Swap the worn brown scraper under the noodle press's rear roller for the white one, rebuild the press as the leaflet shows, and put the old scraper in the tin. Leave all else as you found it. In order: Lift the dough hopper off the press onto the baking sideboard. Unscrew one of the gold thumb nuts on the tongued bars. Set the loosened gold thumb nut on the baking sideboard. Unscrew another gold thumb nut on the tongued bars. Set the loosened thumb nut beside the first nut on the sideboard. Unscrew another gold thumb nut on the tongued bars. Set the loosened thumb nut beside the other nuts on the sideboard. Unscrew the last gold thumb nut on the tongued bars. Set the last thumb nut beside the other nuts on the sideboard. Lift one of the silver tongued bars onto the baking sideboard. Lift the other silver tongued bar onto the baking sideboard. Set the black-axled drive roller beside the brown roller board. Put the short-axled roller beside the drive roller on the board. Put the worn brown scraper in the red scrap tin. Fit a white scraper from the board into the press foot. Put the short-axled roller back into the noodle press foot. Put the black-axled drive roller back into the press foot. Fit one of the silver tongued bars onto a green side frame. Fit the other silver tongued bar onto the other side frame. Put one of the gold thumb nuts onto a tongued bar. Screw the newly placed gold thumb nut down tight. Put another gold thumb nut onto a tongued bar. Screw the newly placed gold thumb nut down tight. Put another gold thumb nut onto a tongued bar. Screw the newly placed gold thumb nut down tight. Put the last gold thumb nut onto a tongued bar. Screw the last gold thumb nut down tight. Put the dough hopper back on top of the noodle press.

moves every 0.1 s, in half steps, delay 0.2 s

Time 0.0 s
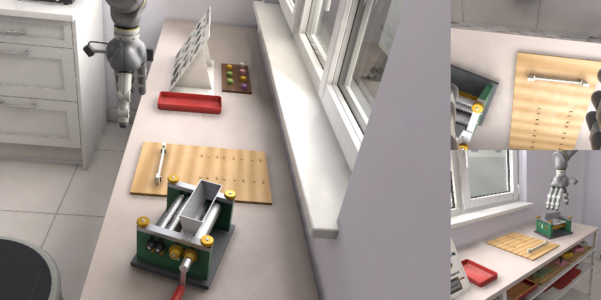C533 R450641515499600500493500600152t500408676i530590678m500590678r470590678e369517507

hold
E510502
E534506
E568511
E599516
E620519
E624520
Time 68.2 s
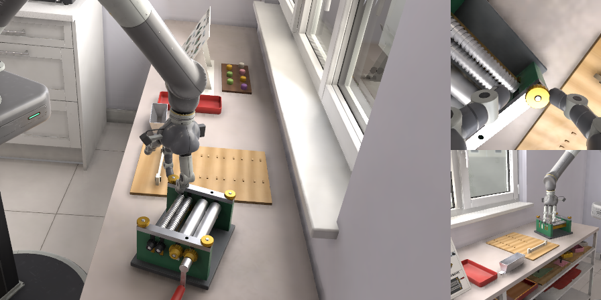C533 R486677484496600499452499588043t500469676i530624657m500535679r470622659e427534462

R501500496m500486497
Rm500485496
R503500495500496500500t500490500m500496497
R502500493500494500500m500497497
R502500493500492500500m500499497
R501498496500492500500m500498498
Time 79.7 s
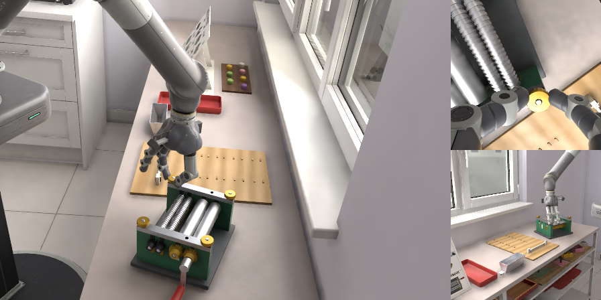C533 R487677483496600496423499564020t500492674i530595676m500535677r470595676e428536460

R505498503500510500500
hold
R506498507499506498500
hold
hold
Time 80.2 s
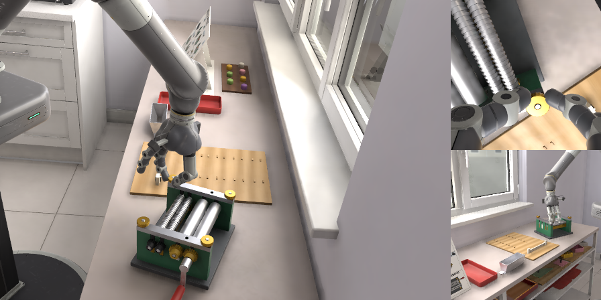C533 R486677483495600496424499565015t500494673i530595676m500532677r470595676e428536459

Rt500515492m500473491
Rt500501500m500499500
Rt500498500m500501500
Rt500497500m500502500
Rt500497500m500502500
Rt500487500i500508496m500506500r500508496
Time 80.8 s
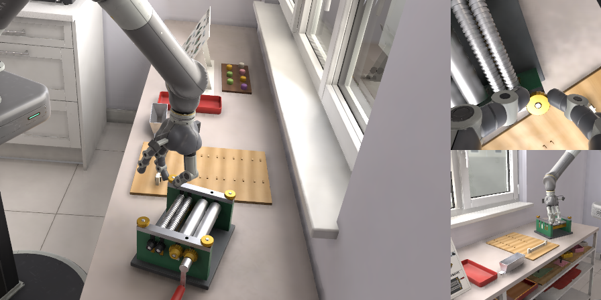C533 R487677483495600496424499564022t500491674i530595676m500536678r470595676e428536460

Rt500468501i500517491m500515500r500517491
Rt500467501i500519489m500517500r500517490
Rt500478501i500516489m500508500r500516489
Rt500491500i500512490m500498500r500512491
Ri500510492m500493500r500511491
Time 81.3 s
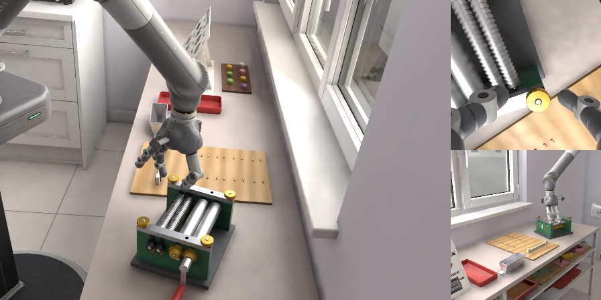C533 R487677484496600496424499565068t500461675i530614666m500552678r470613666e428536460

Ri500507494m500492500r500507494
Ri500504497m500492500
Rm500493500r500502498
Ri500501499
Rt500500501
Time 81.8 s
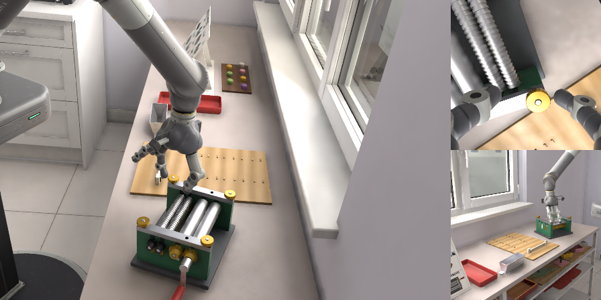C533 R487677484496600496424499565058t500459675i530624657m500541678r470624657e428536460

hold
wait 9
R497498503501500498500t500505500m500495500
R493496506503500497500
R492494508503500497500t500505500m500495500
R491494506503500497500t500502500m500498500
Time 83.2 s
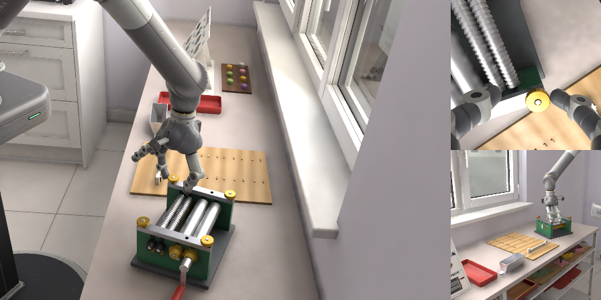C533 R487677484497600497424499565053t500461676i530624657m500537678r470624657e427535459

R494496508503500495500t500507498i500497503m500491498r500497503
R494496508503508495500t500503499i500500501m500496499r500500501
R495496505501544498500t500509498i500495504m500489497r500495504
R499498502500580500500t500499501i500501499m500503502r500501499
R500500500501596502500i500503498m500504502r500502498
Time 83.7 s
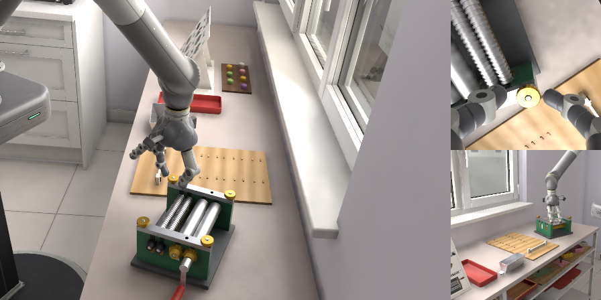C533 R485676486500600500429500570039t500467675i530624658m500529677r470624658e424532461

R502500499500600500500i500505496m500506502r500505496
R500498500500600500500i500504496r500505496
R498498501500600500500
R500500500500600500500
R500500500500600500500
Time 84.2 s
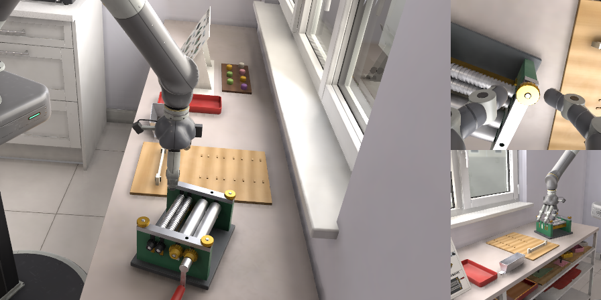C533 R484676487499600500515500599043t500466676i530624658m500532678r470623658e424530470

R500500500500600500500r500502498
R500500500500600500500
R500500500500598500500
R500500500500598500500
R500500500500598500500
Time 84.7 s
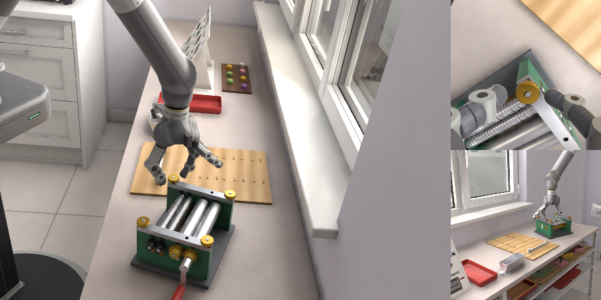C533 R484676487500600501590500543043t500466676i530625657m500532678r470623659e424529479

R500500500500600500500
R498500501500600500500
R498500501500598500500
R499500498500600500500
R499500498500600500500
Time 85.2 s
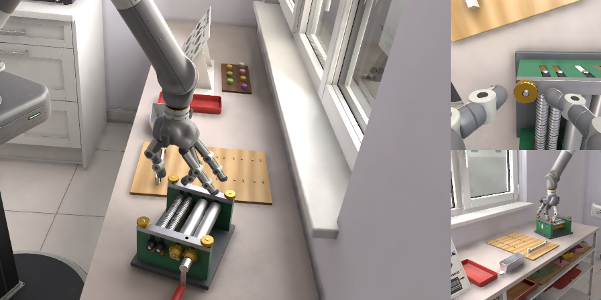C533 R485676488500600501586500450043t500466676i530625657m500532678r470623659e423529488

R500500500500598500500
R500500500500598500500
R500500500500600500500
R500500500500592500500
R500500500498556501500r500503497
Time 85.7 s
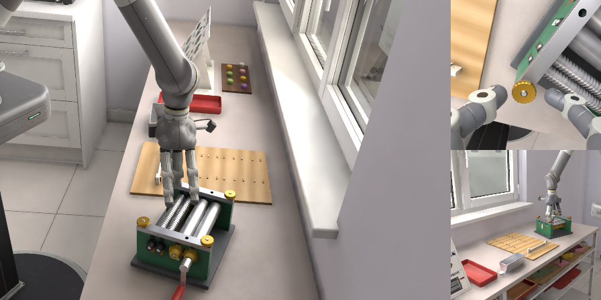C533 R485676487501600501507501400043t500466676i530625657m500532678r470623659e423530498

R500500500
hold
hold
R500502500
R500504500
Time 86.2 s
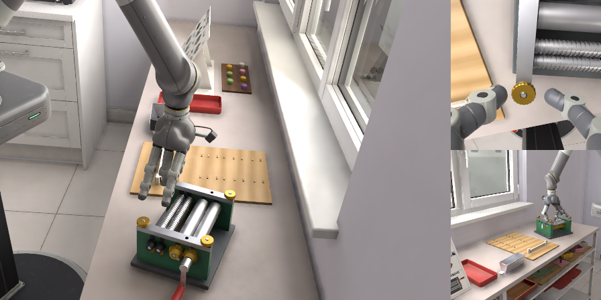C533 R485676487500600500472500404043t500466676i530625657m500532678r470622659e423531501

hold
hold
R498500501
hold
Rt500505500m500495500r500502498
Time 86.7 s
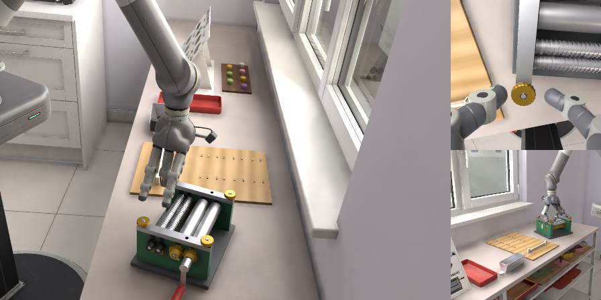C533 R485676487500600500473500404043t500466676i530625657m500532678r470622659e423531501

hold
Rt500505500m500495500
Rt500505500m500495500
Rt500505500m500495500
Rt500505500m500495500
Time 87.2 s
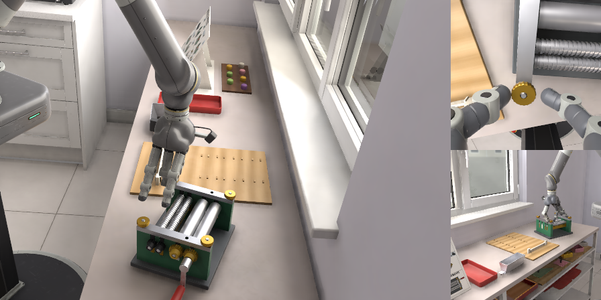C533 R485676487500600500473500404031t500472676i530625657m500526678r470621660e423531501

Rt500500499m500495500
Rt500499500m500495500
Rm500495500
Rt500503499m500497499
Rt500508498i500496504m500492497r500501499
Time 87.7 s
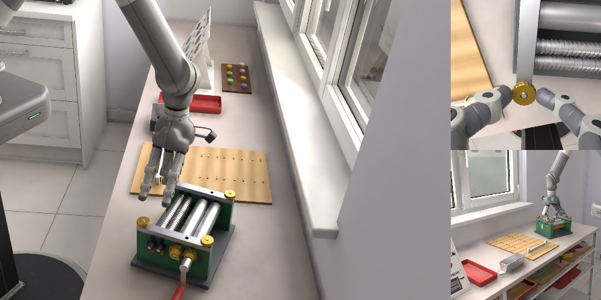C533 R485676487500600500473500404025t500472676i530625657m500520679r470621660e423531501

Rt500512496i500493506m500486494r500497503
Rt500513496i500493506m500484493r500493505
Rt500513496i500492506m500483494r500492506
Ri500492506r500492506
Ri500492506r500492505
Ri500492505r500492505
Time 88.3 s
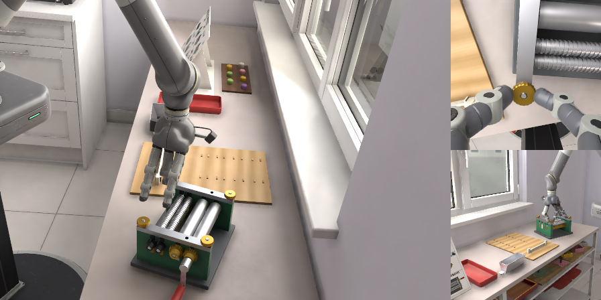C533 R485676487500600500473500404022t500474676i530616664m500519678r470614666e423531501

R500500500500496500500i500492505m500483493r500494504
R500498500500472500500i500492505r500493504
R502498499500448500500i500492505
R502498499502436499500i500493504r500497501
R502498499502434499500i500496502r500497501
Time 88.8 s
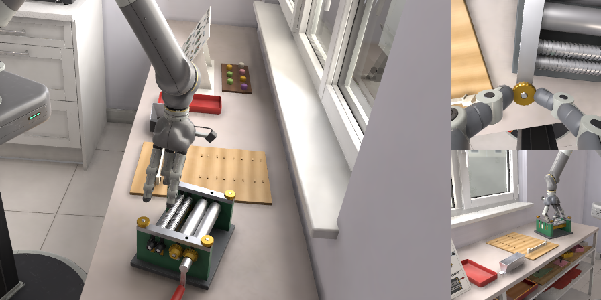C533 R485676488500600500488500401022t500474676i530604672m500519678r470603673e423531499

R500498500500436500500r500497501
R500496500500436500500i500498500r500495502
R502496499500436500500
R502498499500436500500i500497501r500497501
R500498500500436500500
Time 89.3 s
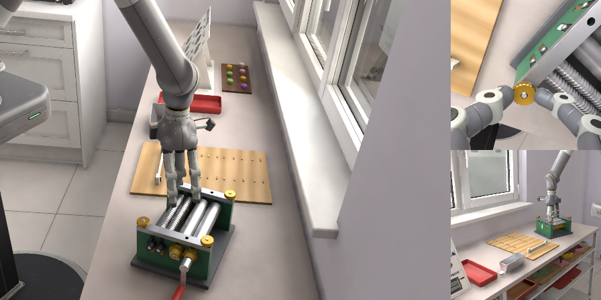C533 R485676488500600500549500413022t500474676i530598675m500520678r470597675e424530492

R500498500502436499500
R500498500502436499500
R501498502500436500500
R501498502500436500500
R500498500500436500500
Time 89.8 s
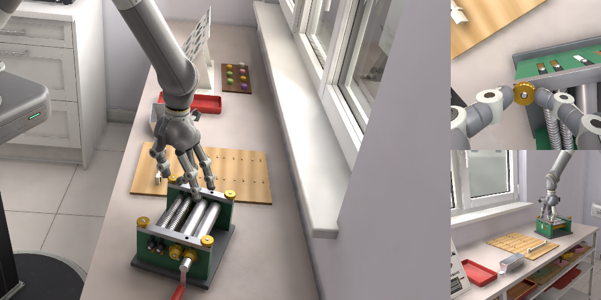C533 R485676488500600501593500464022t500474676i530595676m500520678r470595676e424529486

R500498500500436500500
R499498502500436500500
R499498502500436500500
R498498501500436500500
R498498501500438500500
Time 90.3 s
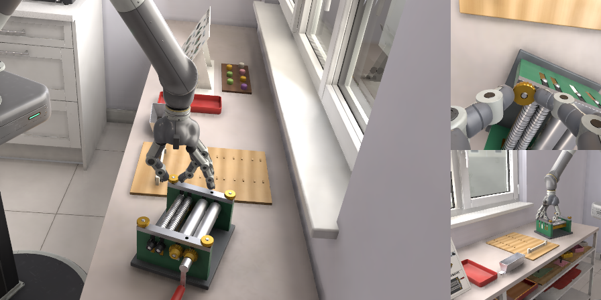C533 R485676488500600501598500520022t500474676i530595676m500520678r470595676e424529480

R498500501500438500500
R498498501500436500500
R498498501500436500500
R498498501500436500500
R498498501500436500500
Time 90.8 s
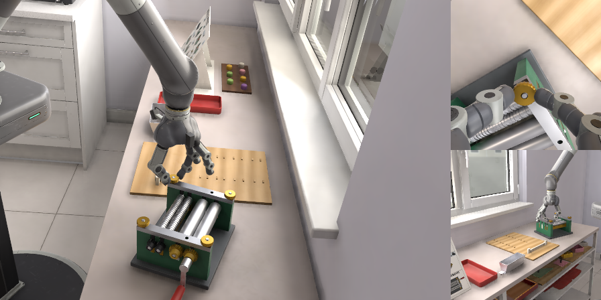C533 R485676488500600500568500573022t500475676i530595676m500520678r470595676e424530474

R498498501500436500500
R498498501500436500500
R498498501500436500500
R498498501500436500500
R498498501500436500500
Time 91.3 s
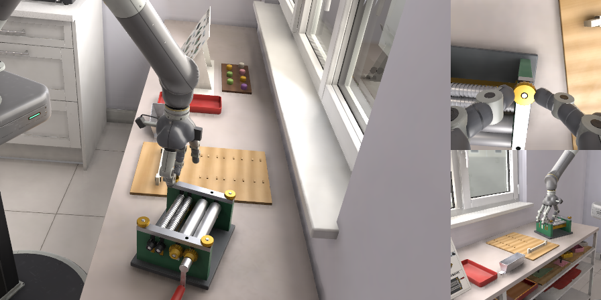C533 R485676488500600500512500599022t500475676i530595676m500520678r470595676e425531468

R498498499500436500500
R498498499500436500500
R498500499500436500500
R498498499500440500500
R498498499500464500500
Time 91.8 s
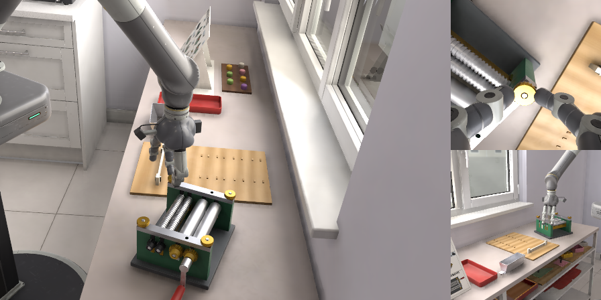C533 R485676488500600500451500587022t500474676i530595676m500520678r470595676e425533461

hold
R498498501500500500500
hold
Rt500509497i500499500m500487495
R499500498t500503499i500499500m500495498
R501502496t500499500i500501500m500501500
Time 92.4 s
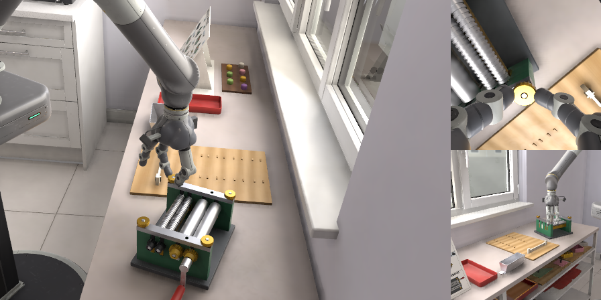C533 R485676487500600500432500574022t500474676i530595676m500520678r470595676e425533460

Rt500498500i500501500m500502500
R499500498500508500500t500496500m500502500
R499500498500546500500t500495500m500503500
R500500500500584500500i500514492m500507499r500514493
R502500501500600500500t500498500i500517491r500517491
R500500500500604500500i500517490m500504500r500521488
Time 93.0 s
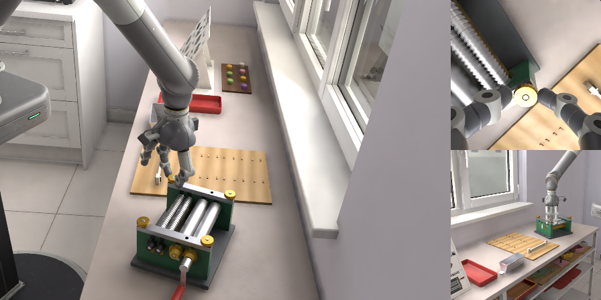C533 R485676487500600500461500592033t500470676i530598675m500526678r470597675e425532463

R500498500500604500500i500516489r500516489
R500498500500604500500i500511491r500512490
R500500500500604500500i500509492m500499500r500506495
R500500500500602500500
R500500500500602500500i500505496r500503497
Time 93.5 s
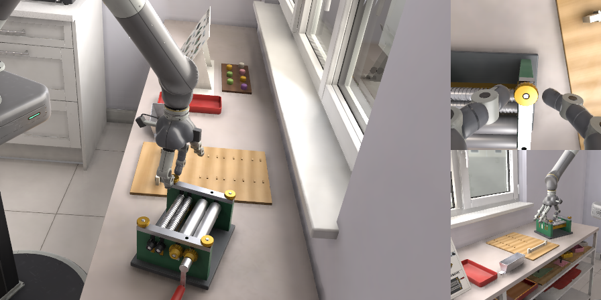C533 R484676487500600500558500582037t500469676i530620661m500530678r470619662e424530472

R500500500500602500500r500504497
R500500500500602500500
R498500501500602500500i500504496
R498500501500602500500
R500500500500604500500
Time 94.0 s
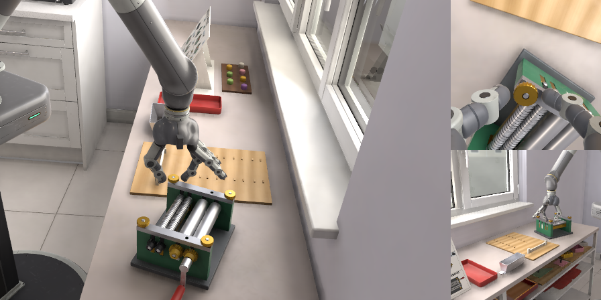C533 R485676488500600501600500495037t500469676i530623659m500529678r470624657e424529482

R500500500500604500500i500504496
R498500501500602500500i500503497
R498500499500602500500
R499500498500602500500
R500500500500602500500
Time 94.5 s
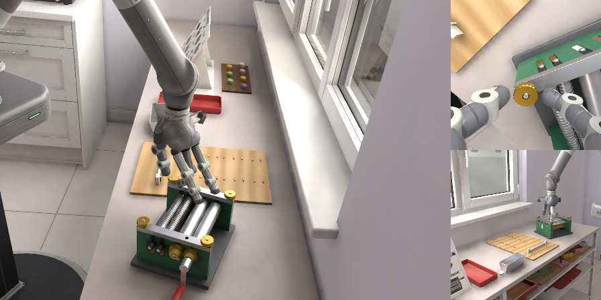C533 R485676488500600501549500413037t500469676i530621661m500529678r470625657e424530492

R501498502500602500500i500503497
R500500500500602500500
R500500500498602501500
R500500500498602501500i500503497
R500500500499604498500
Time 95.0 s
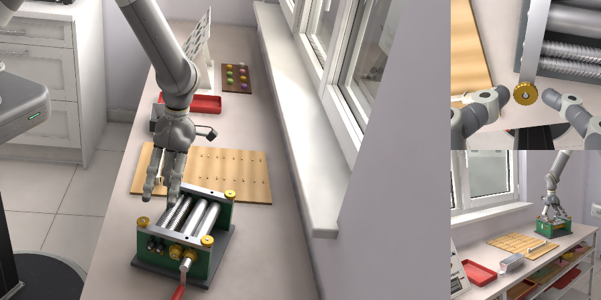C533 R485676488500600501462501408037t500469676i530619662m500529678r470625657e423531503

R500500500499604498500i500503497
R500500500500602500500i500507494
R500500500500602500500i500507494
R500500500498594501500
R500500500500558500500
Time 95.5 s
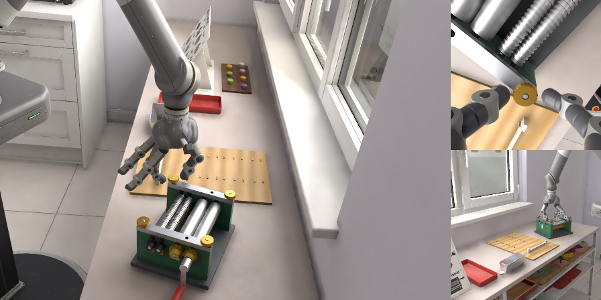C533 R485676487501600500401501483037t500469676i530620661m500529678r470625657e422535515

R500500500500518500500
hold
hold
Rt500504500m500496500
R500500500500500500500t500505500m500495500
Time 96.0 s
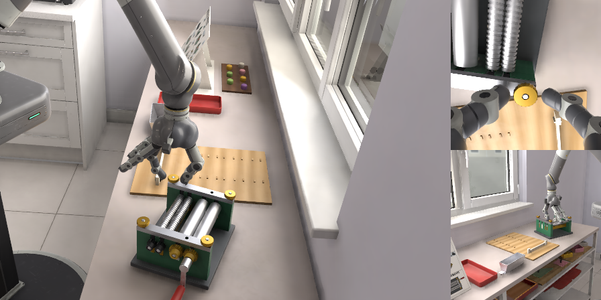C533 R485676487500600499402500519037t500469676i530625657m500529678r470625657e422537519

Rm500495500
Rt500505500m500495500
Rt500505500m500495500
Rt500499500m500495500
Rt500502499m500496498
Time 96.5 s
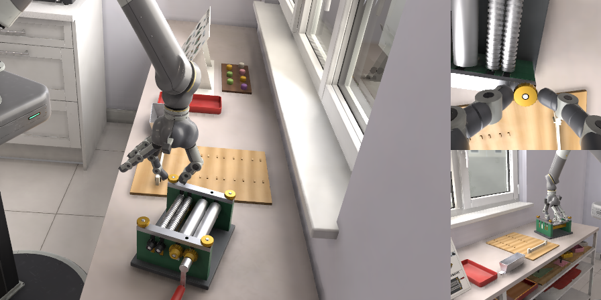C533 R485676487500600499402500519026t500474676i530625657m500523678r470625657e422537519

Rt500507498i500497503m500490496r500495505
Rt500512496i500493506m500484494r500493506
Rt500512496i500491508m500484494r500493506
Rt500512496i500492506m500483494r500492506
Ri500492506r500492506
Ri500493505r500492506
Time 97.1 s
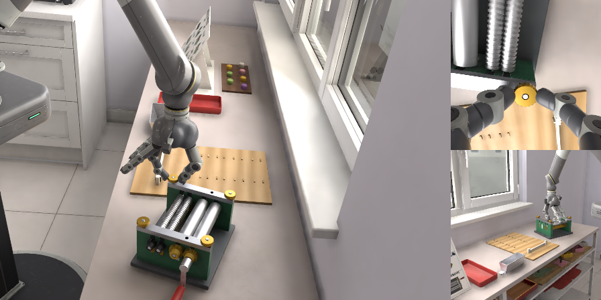C533 R485676487500600499402500519023t500475676i530618663m500521678r470618663e422537519

Rr500492505
Rr500492505
R500498500500496500500i500501499r500493504
R499498498500472500500r500492504
R499498498500446500500
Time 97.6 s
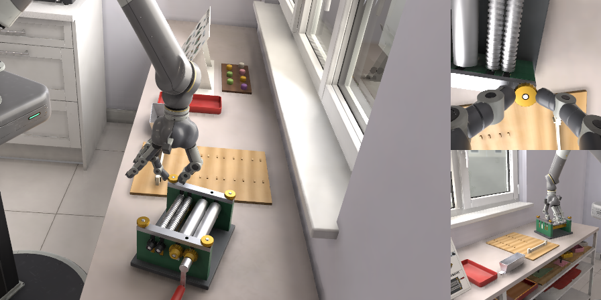C533 R485676487500600499402500518023t500476676i530606671m500521678r470606671e422537519

R500498500500436500500r500494503
R499498498500436500500r500494503
R499496498500436500500
R500496500500436500500
R500496500500434500500
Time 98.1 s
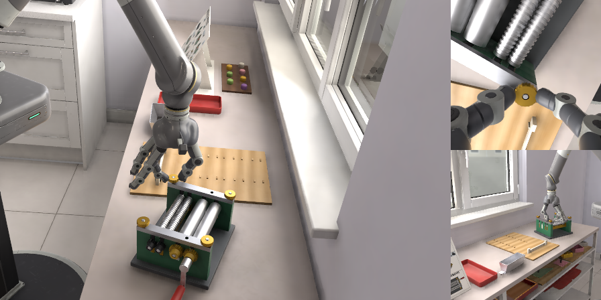C533 R486676487501600499406500466022t500476676i530603674m500521678r470597676e422534511

R499496498500436500500
R499496498500436500500
R499496498500436500500
R499496498500436500500
R500498500500436500500
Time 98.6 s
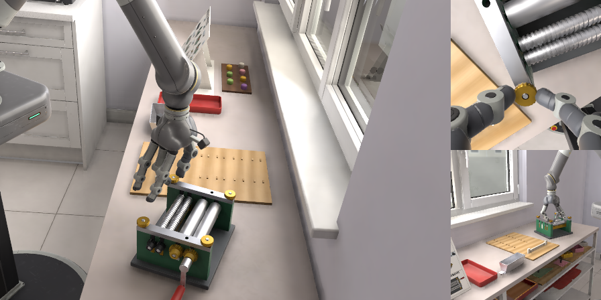C533 R486676488501600499449500414022t500476676i530603674m500521678r470595676e423531504

R500498500500434500500
R499496498500434500500
R499496498501436502500
R500496500501436502500
R500496500502436499500
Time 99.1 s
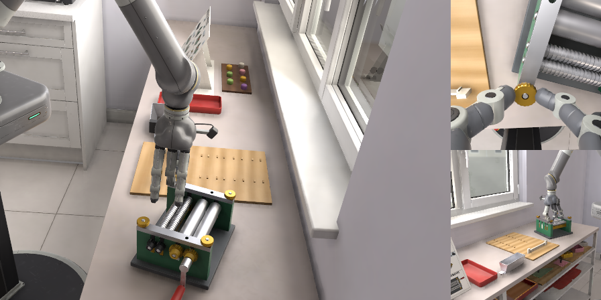C533 R486676488501600500511500401022t500475676i530603674m500521678r470595677e423530497

R499496498502436499500
R500498500500436500500
R500498500500436500500
R500496500500436500500
R500496500500436500500
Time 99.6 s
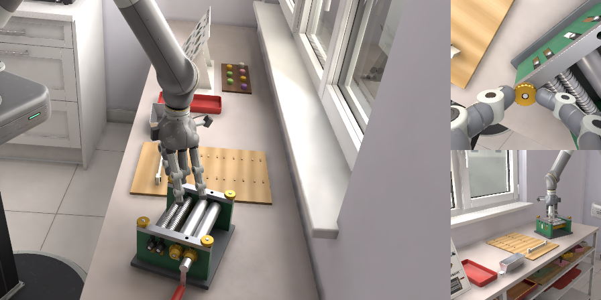C533 R485676488500600501562500422022t500476676i530603674m500521678r470595677e423529490

R500498500500436500500
R500498500500436500500
R500496500500434500500
R500496500500434500500
R500496500500436500500
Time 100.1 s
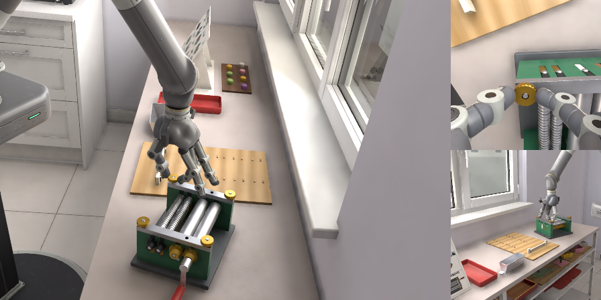C533 R485676488500600501597500474022t500476676i530603674m500521678r470595677e424529484

R500498500500436500500
R500498500500436500500
R500496500500436500500
R500496500500436500500
R500498500502436499500
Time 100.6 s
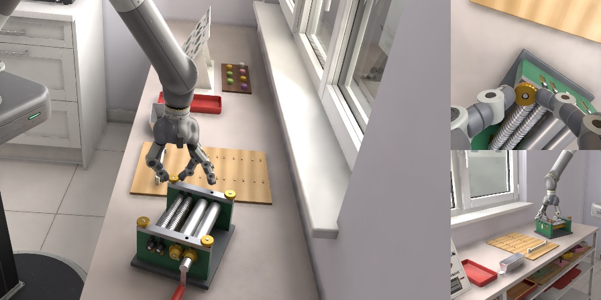C533 R485676488500600500591500542022t500476676i530603674m500521678r470595677e424529478

R500498500502434499500
R500498500500434500500
R500498500500436500500
R500498500500436500500
R499498498500436500500
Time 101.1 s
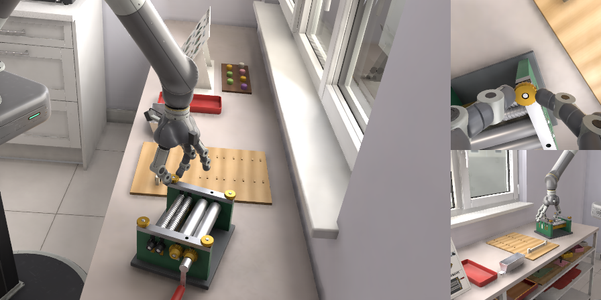C533 R484676488499600500553500585022t500476676i530603674m500521678r470595677e424530471

R500498500500436500500
R500500500500436500500
R499500498500436500500
R500500500500436500500
R500500500500436500500
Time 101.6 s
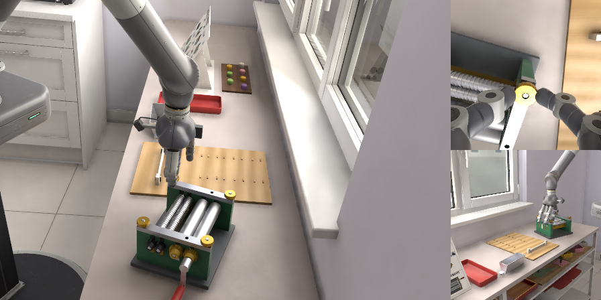C533 R485676487499600500493500600022t500476676i530603674m500521678r470595677e425531465

R500498500500436500500
R500498500500434500500
R499498498500434500500
R499500498500436500500
R500500500500436500500
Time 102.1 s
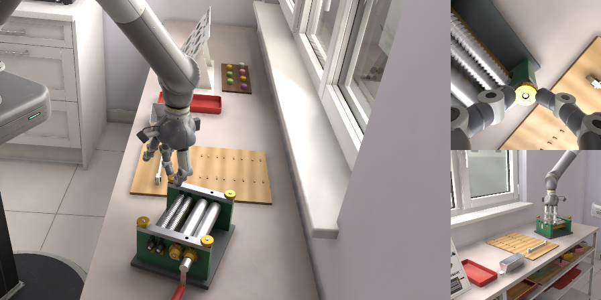C533 R485676487500600499435500576022t500476676i530603674m500521678r470595677e425533459

R500498500500436500500
R499498498500436500500
R499500498500448500500
R499500498500474500500
hold
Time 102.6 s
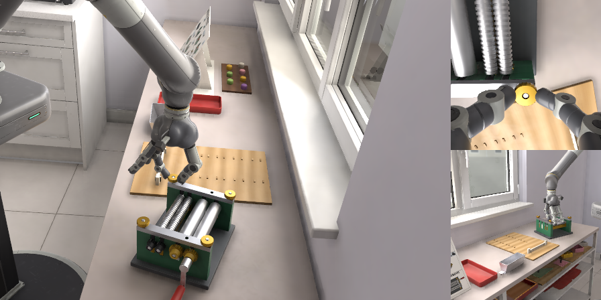C533 R485676487500600499402500521022t500476676i530603674m500521678r470595677e425535454

hold
R500500500t500509497i500505497m500486495
Rt500503499i500502499m500495498
Rt500499500i500499500m500501500
R500500500502508501500t500498500i500498501m500502500
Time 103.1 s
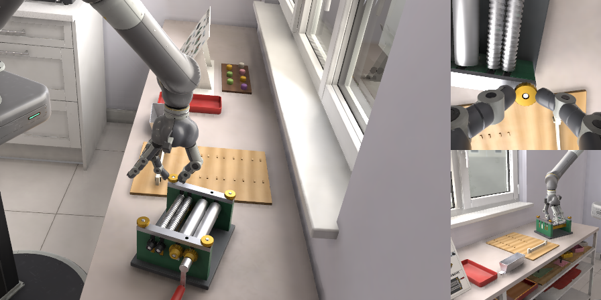C533 R485676487500600499402501519023t500476676i530605672m500522678r470595677e425535453

R498500501502544501500t500497500m500503500
R498500499500582500500t500496500m500503500
R498500501498598501500t500494500i500510494m500505500r500514493
R500498500500600500500t500494500i500514491r500517491
R502500499500602500500t500497500r500517490
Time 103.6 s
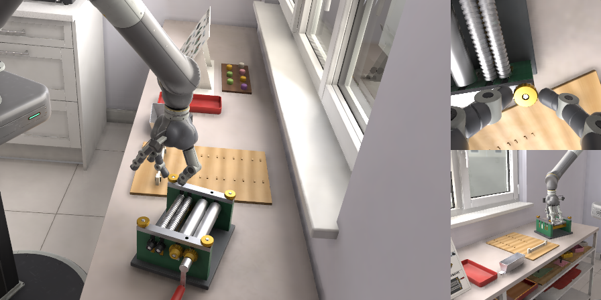C533 R485676487499600500425500566032t500471676i530604672m500526678r470597676e425534458

R500500500500602500500i500508494r500513491
R500500500500600500500t500501500i500505496r500511491
R500500500500600500500i500505496r500511491
R500498500500600500500i500505496
R500498500500600500500i500505496
